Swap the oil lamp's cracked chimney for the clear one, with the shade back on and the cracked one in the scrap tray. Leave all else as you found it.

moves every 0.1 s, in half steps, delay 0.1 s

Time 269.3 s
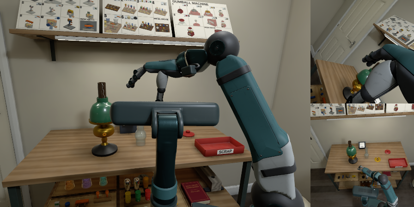C513 R494521377458588522428452550096t515488623i521606624m504606625e571570334

hold
R500496500
R500490500e500490500
R500480500e502478499
R500468500e503466497
R500458500e500458500
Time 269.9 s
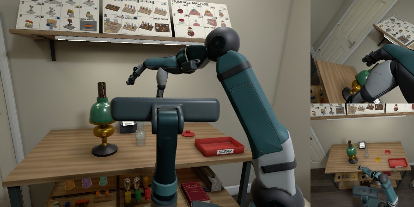C513 R494518377458588522428452550096t515488623i521606624m504606625e571568335

R500450500e493454504
R500444500e486454509
R500448500e488454508
R500456500e500456500
R502456499e500456500
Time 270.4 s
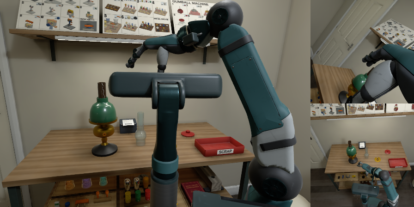C513 R494505377458588522428452550096t515488623i521606624m504606625e568557336

R500458500e502456499
R500458500e500458500
R500458500e502458499
R500456500e500456500
R500456500e500456500
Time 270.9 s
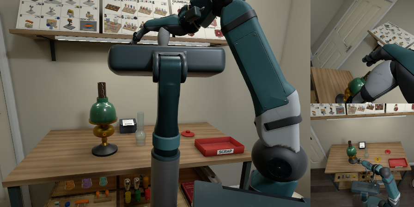C513 R494494377458588522428452550096t515488623i521606624m504606625e568546336

R500458500e502458499
R500458500e500458500
R500460500e503458497
R500456500e500458500
R500456500e500456500
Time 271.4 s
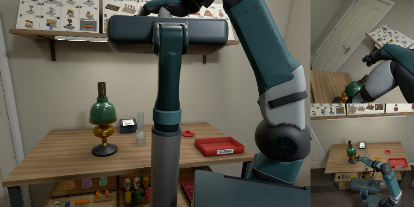C513 R494483377458588522428452550096t515488623i521606624m504606625e569534336

R500456500e502456499
R500456500e502456499
R502456499e500456500
R500458500e502458499
R500464500e509460495
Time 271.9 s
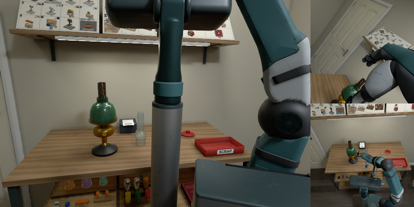C513 R494472377458588522428452550096t515488623i521606624m504606625e569523336

R500472500e517462488
R502482499
Re505490496
hold
hold
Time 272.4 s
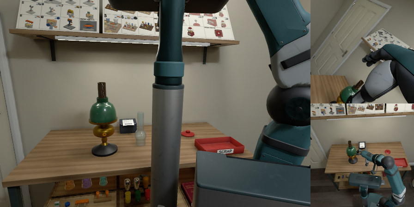C513 R494467377458588522428452550096t515488623i521606624m504606625e571515334

R500498500
hold
hold
R499500503
R494500506498502501500
R487502512496504501500
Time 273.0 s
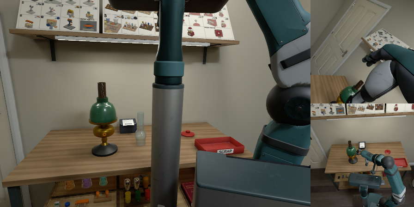C513 R494466377458588523428452550096t515488623i521606624m504606625e571515334

R481504519494506502500
R476508524493506504500
R472510530493508504500
R467512536491510505500
R463514543489512506500
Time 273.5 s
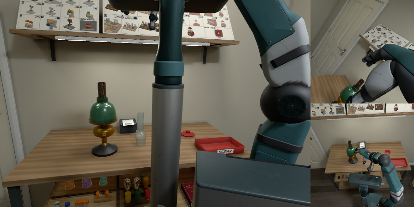C513 R488468383456588520432454557096t515488623i521606624m504606625e567515336

R459518549488514508500
R456520554486514509500
R454524561486516509500
R452530568484518509500
R453536571485518511500
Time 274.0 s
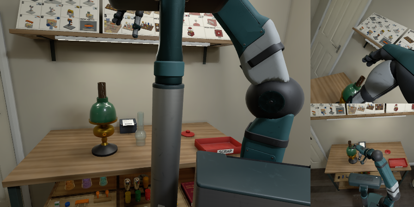C513 R476474396453587514444458571096t515488623i521606624m504606625e560514341

R453540578485520511500
R454542581483520512500
R456544585483520512500
R458546587483520514500
R462548587483522514500
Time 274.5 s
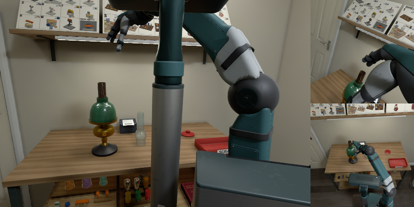C513 R465483414447584510459465584096t515488623i521606624m504606625e554514345

R467554590483522514500
R473558593483522514500
R476558591483522514500
R482560590484522516500
R485560586486522515500
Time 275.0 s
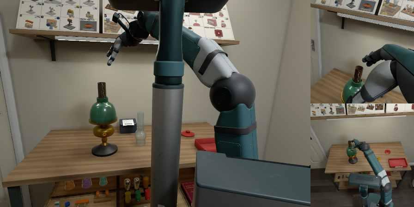C513 R455497437439579508480475595096t515488623i521606624m504606625e546515354

R490560583486520515500
R496558579487520512500
R499558576487518512500
R499554571489518512500
R500550567489516512500
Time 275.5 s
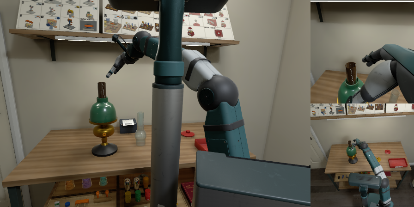C513 R452512458431572509500487599096t515488623i521606624m504606625e541517362

R503546558491514511500
R507542550492514509500
R507538544492512509500
R508534539494510506500
R508528531495508506500
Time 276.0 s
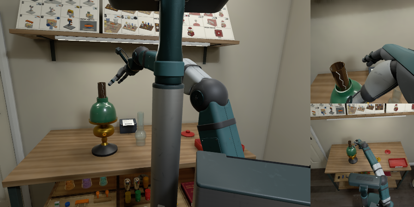C513 R452525473426566513515497599096t515488623i521606624m504606625e538520369

R507522523497506505500
R505514515499504503500
R503508510499502503500
hold
hold
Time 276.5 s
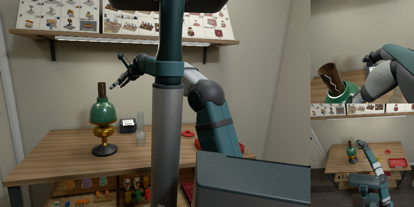C513 R452529478425564514519500598096t515488623i521606624m504606625e538521371

R502500499500500500500
R500502500
R496504501
R490508503
R487510504500498500500
R480516504
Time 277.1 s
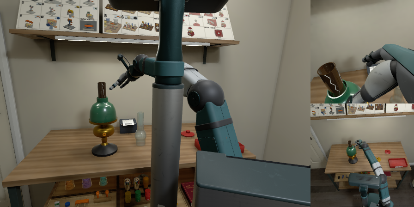C513 R451530478425564514519500598096t515488623i521606624m504606625e537521372

R478520505500498500500
R475522506500498500500
R471524507500496500500
R469528508
R468528506500496500500
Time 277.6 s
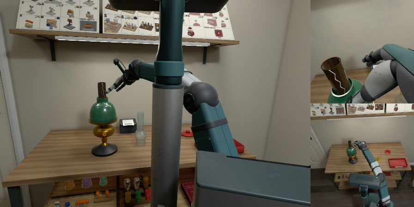C513 R446535479424564512516500599096t515488623i521606624m504606625e534523374

R470526505
R472524505500498500500
R475524506500498500500
R477520505500498500500
R480518504500498500500
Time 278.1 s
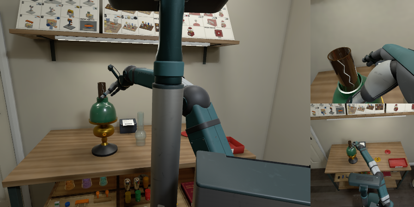C513 R438542481424564510514500599096t515488623i521606624m504606625e530526378

R484514503
R490510501
R492508500
R496504499500500500500
hold
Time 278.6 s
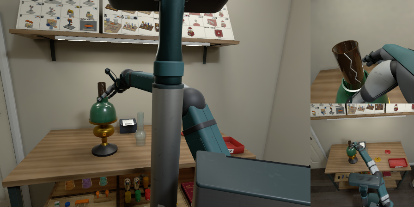C513 R434546482424564509512501599096t515488623i521606624m504606625e528528380

hold
R501498497t500504501i500495501m500495500
R501498496
Ri500493501m500495500
Rt500507500i500494500m500495500
Rt500506500i500495500m500495500
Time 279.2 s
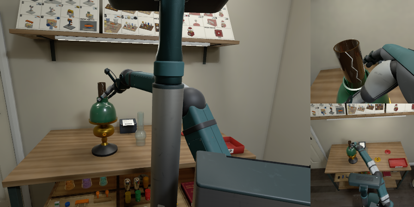C513 R434546481424564509512501599093t515492624i521599626m504601625e528527379

Rt500505500i500496500m500495500
Rt500505500i500495500m500495500
Rt500506500i500495500m500495500
Rt500506500i500496500m500495500
Rt500506500i500495500m500495500
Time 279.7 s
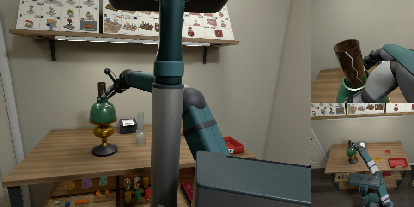C513 R434546481424564509512501599075t515502624i521591625m504593625e528527379

Rt500506500i500495500m500495500
Rt500505500i500495500m500495500
Rt500505500i500495500m500495500
Rt500505500i500495500m500495500
Rt500505500i500495500m500495500
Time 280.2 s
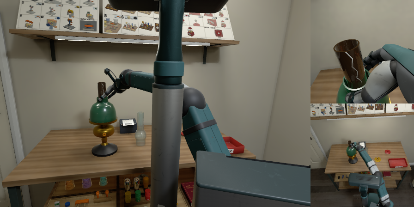C513 R434546481424564509512501599062t515508624i521585625m504587625e528527379

Rt500504500i500501500m500495500
Rt500499500i500501500m500495500
Rt500499500m500495500
Rt500506500i500495500m500499500
Rt500513499i500491499m500497499
